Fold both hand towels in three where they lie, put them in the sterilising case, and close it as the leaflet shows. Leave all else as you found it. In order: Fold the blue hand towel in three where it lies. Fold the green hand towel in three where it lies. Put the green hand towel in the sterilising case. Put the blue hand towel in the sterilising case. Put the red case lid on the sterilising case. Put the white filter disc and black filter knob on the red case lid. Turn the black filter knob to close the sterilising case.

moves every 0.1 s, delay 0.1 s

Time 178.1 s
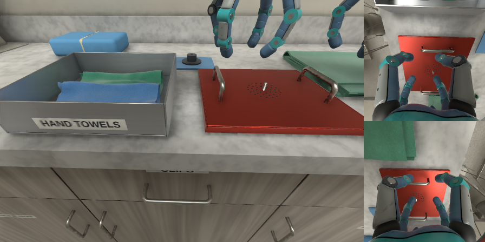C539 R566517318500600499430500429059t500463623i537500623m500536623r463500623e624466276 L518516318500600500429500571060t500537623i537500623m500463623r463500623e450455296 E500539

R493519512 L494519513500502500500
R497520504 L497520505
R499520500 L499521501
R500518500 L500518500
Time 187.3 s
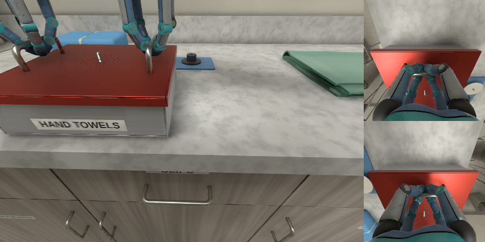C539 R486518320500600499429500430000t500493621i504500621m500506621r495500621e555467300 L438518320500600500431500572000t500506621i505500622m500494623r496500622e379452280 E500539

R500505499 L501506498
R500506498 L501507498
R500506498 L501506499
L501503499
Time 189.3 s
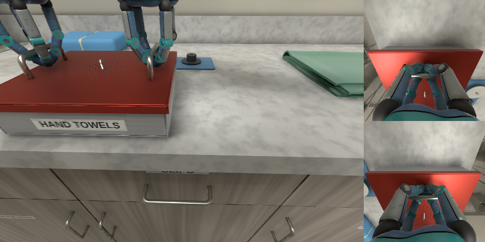C539 R486522320500600499429500430000t500493621i504500621m500506621r495500621e556469300 L438521320500600499431500572000t500506621i505500622m500494623r495500622e380454281 E500539

hold
Rt500511492i481500485m500481485r519500485 Lt500489492i479500484m500523482r520500484
Rt500493499i504500497m500503497r497500497 Lt500508499i502500496m500500495r497500496
Rt500476502i527500502m500525502r474500502 Lt500524502i526500501m500476500r474500501
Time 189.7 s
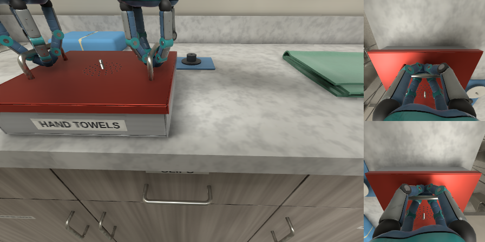C539 R486522320500600499429500430002t500492621i505500621m500507621r494500621e556469300 L438521320500600499431500572001t500508621i505500622m500493623r495500621e380454281 E500539

Rt500472503i529500503m500530503r471500503 Lt500528503i528500502m500473501r472500502
Rt500477502i528500503m500526503r473500503 Lt500523502i528500503m500473502r472500503
Ri516500501 Li517500501
Rt500496500 Lt500504500
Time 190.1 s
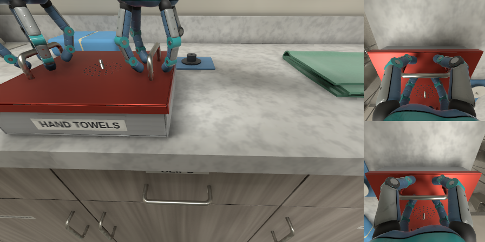C539 R486522320500600499429500430056t500465623i533500623m500535623r467500623e556469300 L438521320500600499431500572055t500535623i533500623m500467623r467500623e380454281 E500539

hold
hold
Rr499500500
hold
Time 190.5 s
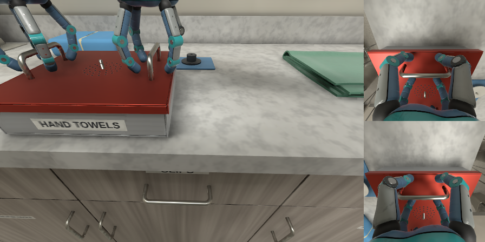C539 R486522320500600499429500430060t500463623i536500623m500537623r464500623e556469300 L438521320500600499431500572060t500537623i537500623m500463623r463500623e380454281 E500539

hold
R500481499 L500482499
R500465500 L500466501
R500463508 L500463508e505482499
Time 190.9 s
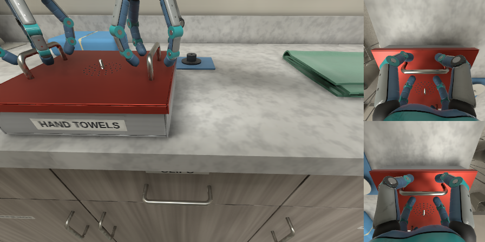C539 R486515320500600499429500430060t500463623i536500623m500537623r463500623e555465299 L438514320500600500431500572060t500537623i537500623m500463623r463500623e380451280 E500539

R501471515 L500470515
R501483512 L501482512
R500493504 L501493504
hold
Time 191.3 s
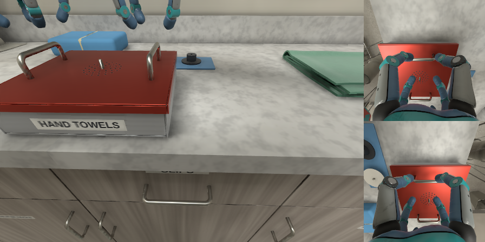C539 R486507325500600499429499430060t500463623i536500623m500537623r463500623e554461299 L438507325500600499431500572060t500537623i537500623m500463623r463500623e382447280 E500539

hold
hold
R501499500
L499498499 B500500502
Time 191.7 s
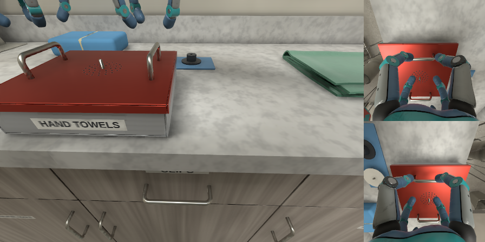C539 R486507325500600499429500430060t500463623i536500623m500537623r463500623e554461299 L438507325500600499431500572060t500537623i537500623m500463623r463500623e382447281 E500539

R501498499 L498498498500499500500 B499500504
R501498500 L497498497 B499500506
R502498500500501500500 L496499496 B499500508
R503499500 L496499497500499500500 B499500510
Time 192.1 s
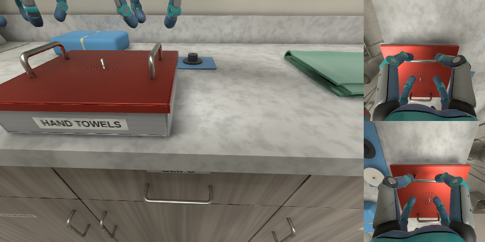C539 R487507325500600499428499430060t500463623i536500623m500537623r463500623e554461299 L437506324500600499430500572060t500537623i537500623m500463623r463500623e381447280 E500539

R504499501500501500500 L496499497 B499501511
R506499501500502500500 L497498497 B498501512
R507499501500502500500 L497498498501499500500 B498502513
R508498501500502500500 L497498498 B498502514
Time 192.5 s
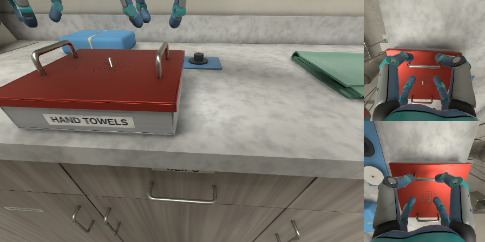C539 R489507326500600499427499432060t500463623i536500623m500537623r463500623e556461299 L435506324500600500429500571060t500537623i537500623m500463623r463500623e380447278 E500539

R509498502500503500500 L497499498 B498503515
R509499502500503500500 L497499498 B497503516
R509499502500502500500 L497499498500499500500 B497504518
R510498502500503500500 L496498497 B497505520
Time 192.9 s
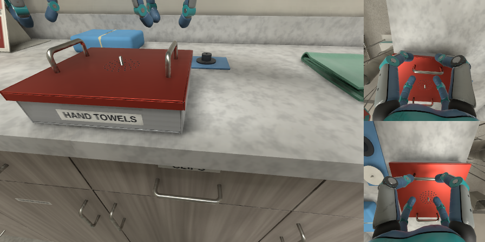C539 R493507327500600499424499435060t500463623i536500623m500537623r463500623e560461300 L434506323500600500429500570060t500537623i537500623m500463623r463500623e379447278 E500539

R511498503500503500500 L495499497 B497505521
R512499502500503500500 L496499497 B497506523
R512499501500503500500 L496498497500499500500 B497507524
R513498502500504500500 L496498498 B497508525
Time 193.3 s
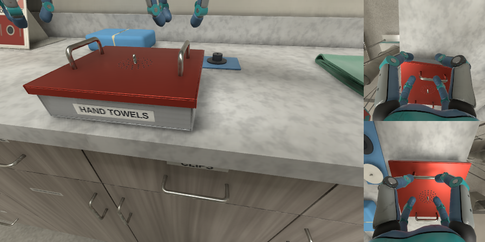C539 R498507329500600499421499438060t500463623i536500623m500537623r463500623e565461300 L432506322500600500428500570060t500537623i537500623m500463623r463500623e377447276 E500539

R514498502500504500500 L496499498 B497509526
R515498502501504500500 L496499498 B497510527
R515499501501504500500 L496498498500499500500 B497510528
R515499501500504500500 L496498497 B497511529
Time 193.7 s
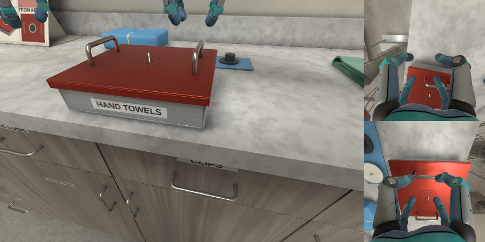C539 R505507330500600500418499443060t500463623i536500623m500537623r463500623e571461300 L430506322500600500427500569060t500537623i537500623m500463623r463500623e376447275 E500539

R516499501500504500500 L496499497 B498512530
R516498501500505500500 L496499498 B498513532
R516498501500505500500 L496499499 B498514531
R517499499500505500500 L498498498 B498515532
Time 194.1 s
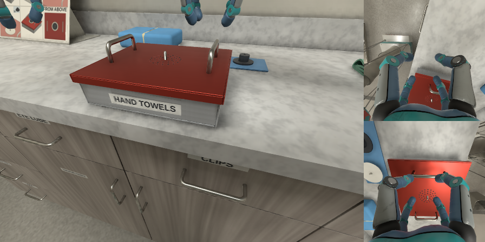C539 R512507331499600499414499449060t500463623i536500623m500537623r463500623e577461299 L429507321500600500427500569060t500537623i537500623m500463623r463500623e375447274 E500539

R517499499500505500500 L497498498500499500500 B499516532
R517498499500504500500 L497498498 B499517534
R516498499500504499500 L496499499 B499518533
R518499499500505499500 L498499499 B500519534
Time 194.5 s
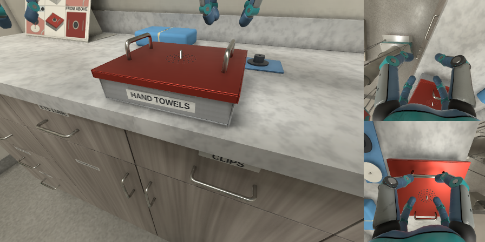C539 R520507331500600500410500456060t500463623i536500623m500537623r463500623e584461298 L427506321500600499427500568060t500537623i537500623m500463623r463500623e375447275 E500539

R518499498500505500500 L498498498 B500520533
R518499498499505500500 L499499500 B500521528
R519499496499505500500 L501499501 B500522530
R517498496500505500500 L499498500 B500523529
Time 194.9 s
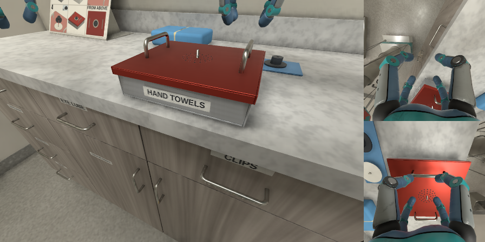C539 R527507330500600499407499463060t500463623i536500623m500537623r463500623e591462297 L427506321500600500427500568060t500537623i537500623m500463623r463500623e374447273 E500539

R517498496501504500500 L499498499500501500500 B500524528
R516498496500504500500 L499498499 B500524528
R516499496500505500500 B500525526
R515499496500504500500 L500499500 B500526525
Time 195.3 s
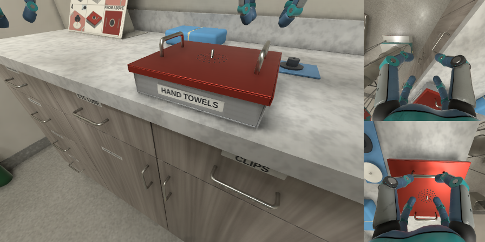C539 R535507329500600499405500470060t500463623i536500623m500537623r463500623e598462293 L427506322500600499427500569060t500537623i537500623m500463623r463500623e374447274 E500539

R515498495500504500500 L500499500 B500527524
R514498495500504500500 L500499500500501500500 B499528522
R513499495500504500500 L500499500 B499529521
R511499495500503500500 L500498500 B500529524
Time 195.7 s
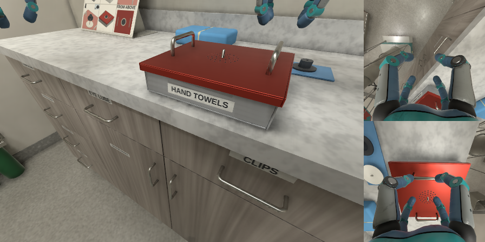C539 R541507327499600499403499476060t500463623i536500623m500537623r463500623e604462291 L427506322500600499428500569060t500537623i537500623m500463623r463500623e374447275 E500539

R509498497500502500500 L498498499 B500530522
R510499497500503500500 L500499501 B500531515
R513499494500504500500 L504499501500501500500 B501531516
R510498494500503500500 L503498500 B501532514
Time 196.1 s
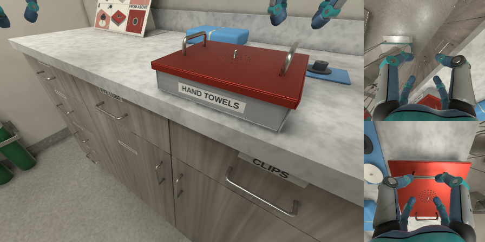C539 R545507326499600500402499480060t500463623i536500623m500537623r463500623e607461289 L427506323500600499428500570060t500537623i537500623m500463623r463500623e374447274 E500539

R509498495500502500500 L502499502501501500500 B500533507
R510499495500503500500 L504499503500502500500 B500533507
R508499496 B501533510
R503499497 B501533507
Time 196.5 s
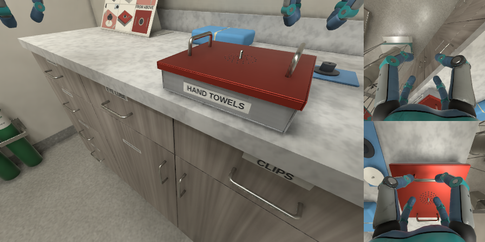C539 R549507324499600500401499483060t500463623i536500623m500537623r463500623e611461286 L428506324500600499430501571060t500537623i537500623m500463623r463500623e376448275 E500539

R502498497500501500500 L500499501 B501534501
R505498496500502500500 L505498501501501500500
R505499497 L505498502
R502499498 L502499501500501500500
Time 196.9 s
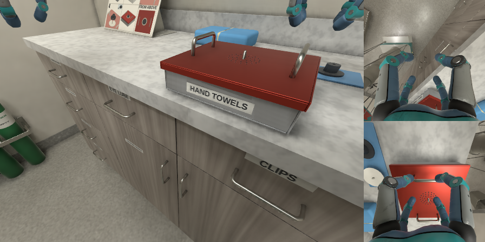C539 R551507323499600499401499485060t500463623i536500623m500537623r463500623e612461286 L429506325500600500430500572060t500537623i537500623m500463623r463500623e376448276 E500539

L500499500
hold
R501498499
hold
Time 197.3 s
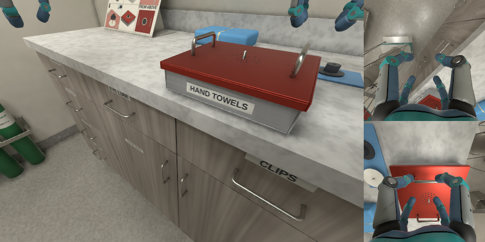C539 R551507323499600499401499485060t500463623i536500623m500537623r463500623e613461286 L430507325500600499431500572060t500537623i537500623m500463623r463500623e377448276 E500539

L500498499
hold
hold
R509500515t500493500i507500500m500506500r493500500 L500499499 B500500500
R518501530t500485500i515500500m500515500r485500500
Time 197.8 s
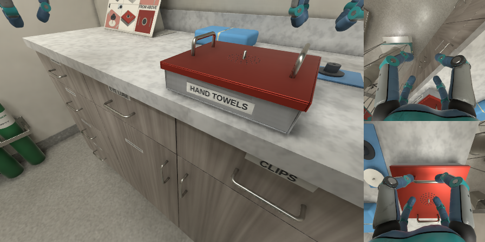C539 R552507324499600499401499485060t500463623i537500623m500537623r463500623e613461286 L430507325500600500431500572060t500537623i537500623m500463623r463500623e377448276 E500539

R521502535500499500500t500479500i521500500m500521500r479500500
R523502536i517500500
R522502536
R521501535501499499500 L500498499
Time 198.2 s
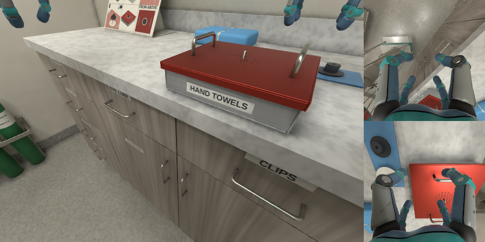C539 R562509342499600499401499484101t500442623i557500623m500557623r443500623e610463288 L430507325500600500431500572060t500537623i537500623m500463623r463500623e377448276 E500539

R519505533
R517509530r499500500
R517512529
R516513527
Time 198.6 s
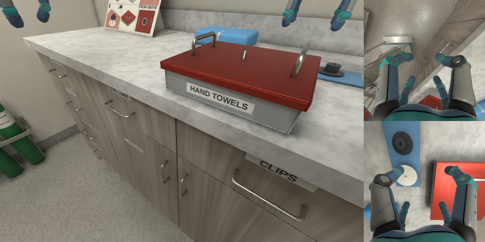C539 R569512355500600499401500483103t500442623i558500623m500558623r442500623e603465292 L430507325500600500431500572060t500537623i537500623m500463623r463500623e377448276 E500539

R512515521
R508517513
R506518509
R505517508
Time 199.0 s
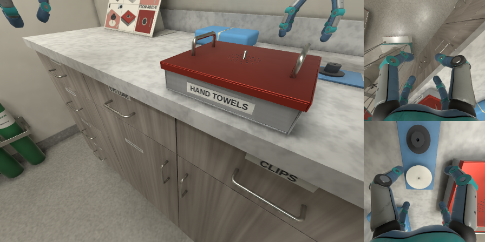C539 R574520363500600499401500483103t500442623i558500623m500558623r442500623e597468295 L430507325500600500431500572060t500537623i537500623m500463623r463500623e377448276 E500539

R504510505
hold
hold
hold
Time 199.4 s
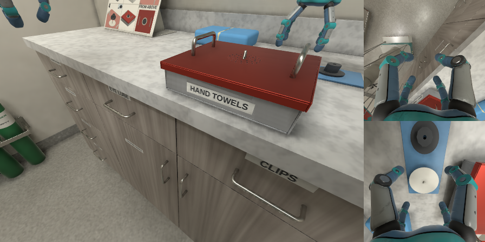C539 R575524365500600500401500483103t500442623i558500623m500558623r442500623e595470295 L430507325500600500431500572060t500537623i537500623m500463623r463500623e377448276 E500539

R498512502t500502500i499500500m500498500r501500500
R497525504t500508501i489500501m500488501r511500501
R498527503t500503500i497500500m500497500r503500500
R500521501t500506500i491500500m500491500r509500500
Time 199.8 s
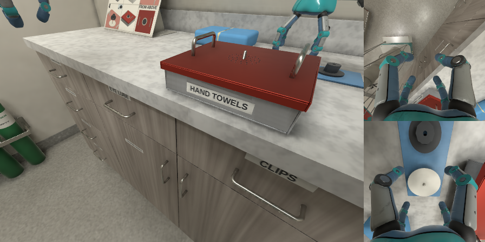C539 R574531367500600499401500483094t500446624i554500624m500553624r446500624e592474296 L430507325500600500431500572060t500537623i537500623m500463623r463500623e377448276 E500539

R500511499t500514499i480500498m500480498r520500498
Rt500499500i498500500m500498500r503500500
R499499499t500496500i506500500m500507500r494500500
R500499499i512500500r488500500
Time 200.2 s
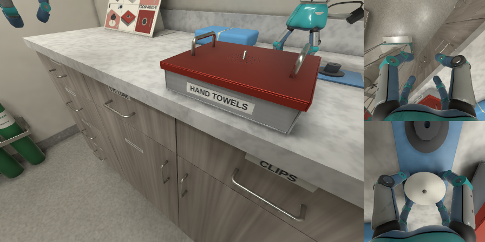C539 R574536367500600500401500483077t500452624i544500624m500543623r457500623e591476296 L430507325500600500431500572060t500537623i537500623m500463623r463500623e377448276 E500539

hold
hold
R499497497t500499500i502500500m500502500r498500500
R499496496
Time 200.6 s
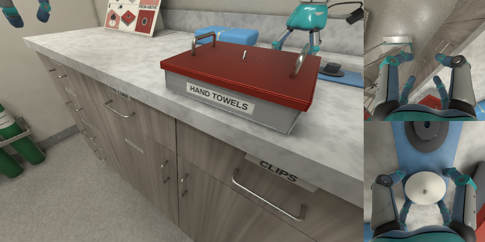C539 R574536367500600500401500483093t500447624i553500623m500553623r447500623e592476296 L430507325500600500431500572060t500537623i537500623m500463623r463500623e377448276 E500539

hold
R500498498
hold
hold
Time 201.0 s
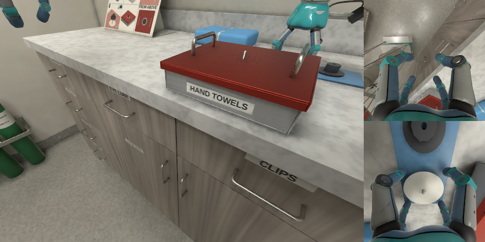C539 R574536366500600500401500483095t500446624i554500623m500554623r446500623e593476296 L430507325500600500431500572060t500537623i537500623m500463623r463500623e377448276 E500539

Rt500505500i497500500m500497500r504500500
R501499498t500506500i490500500m500490500r510500500
hold
Ri496500500m500496500r504500500
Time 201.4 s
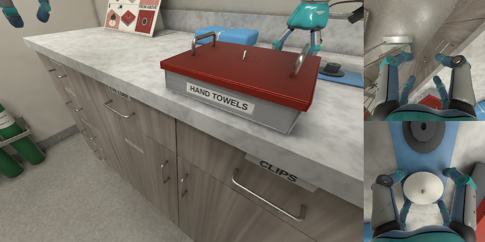C539 R574536366500600500401500483083t500451624i547500623m500547623r453500623e593476296 L430507325500600500431500572060t500537623i537500623m500463623r463500623e377448276 E500539

Ri497500500m500497500r503500500
Rr500500499
Rt500502500r500500499
Rt500503500r499500500
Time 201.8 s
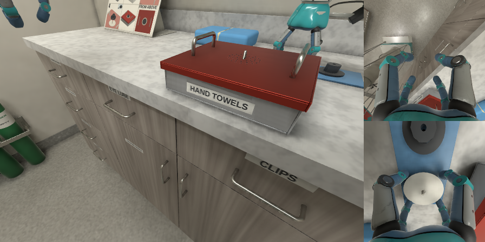C539 R574536366500600500401500483080t500452624i545500623m500545623r454500623e593476296 L430507325500600500431500572060t500537623i537500623m500463623r463500623e377448276 E500539

Rt500500499i499500499m500499499r502500500
Rt500504499i492500499m500492499r509500500
Rt500507499i488500498m500488498r514500499
Ri489500499
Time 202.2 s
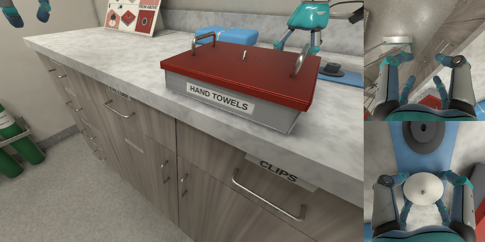C539 R574536366500600500401500483075t500454623i542500623m500542623r455500623e593476296 L430507325500600500431500572060t500537623i537500623m500463623r463500623e377448276 E500539

Rt500500501i505500500m500504500r498500500
Rt500497500i509500501
Rm500509501
hold
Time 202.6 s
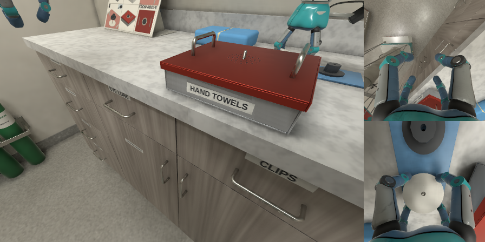C539 R574536366500600500401500483071t500457623i542500623m500541623r459500623e593476296 L430507325500600500431500572060t500537623i537500623m500463623r463500623e377448276 E500539

hold
hold
hold
Rt500497500i503500500m500503500r496500500
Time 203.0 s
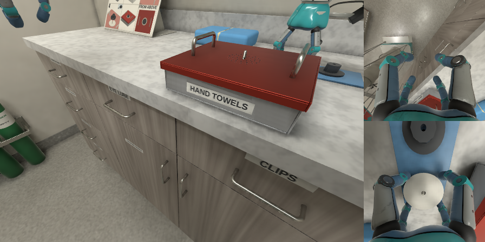C539 R574536366500600500401500483074t500456623i544500623m500544623r457500623e593476296 L430507325500600500431500572060t500537623i537500623m500463623r463500623e377448276 E500539

Rt500488500i512500500m500512500r488500500
Ri511500500
Rm500509500
Rt500497500r496500500
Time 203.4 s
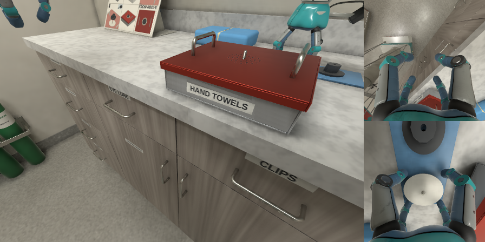C539 R574536366500600500401500483094t500446623i553500623m500553623r447500623e593476296 L430507325500600500431500572060t500537623i537500623m500463623r463500623e377448276 E500539

hold
hold
hold
hold
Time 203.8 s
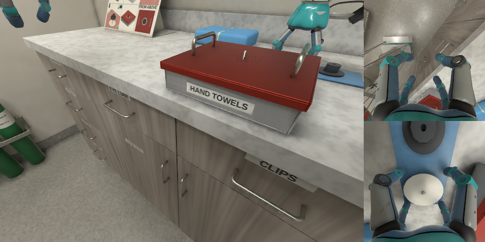C539 R574536366500600500401500483098t500444623i555500623m500555623r444500623e593476296 L430507325500600500431500572060t500537623i537500623m500463623r463500623e377448276 E500539

hold
R500502500
R499504501
R499503501
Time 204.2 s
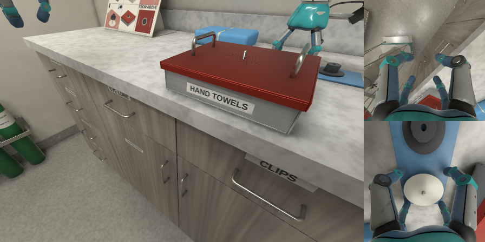C539 R574537366500600500401500483098t500444623i555500623m500555623r444500623e592476296 L430507325500600500431500572060t500537623i537500623m500463623r463500623e377448276 E500539

hold
hold
hold
R499499499
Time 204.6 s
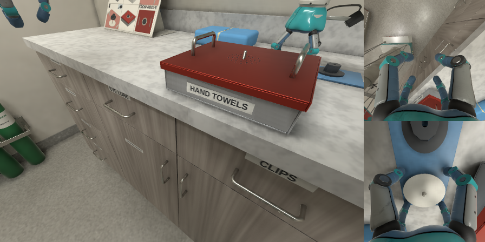C539 R574537366500600500401500483098t500444623i555500623m500556623r444500623e592477296 L430507325500600500431500572060t500537623i537500623m500463623r463500623e377448276 E500539

hold
hold
hold
hold
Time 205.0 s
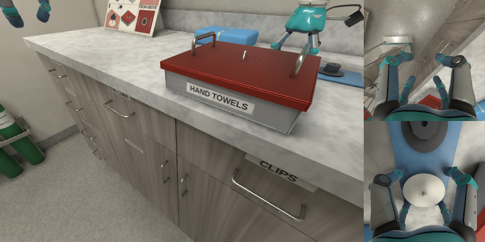C539 R574537366500600500401500483098t500444623i555500623m500556623r444500623e592477296 L430507325500600500431500572060t500537623i537500623m500463623r463500623e377448276 E500539

hold
R500500500
Ri501500500
hold
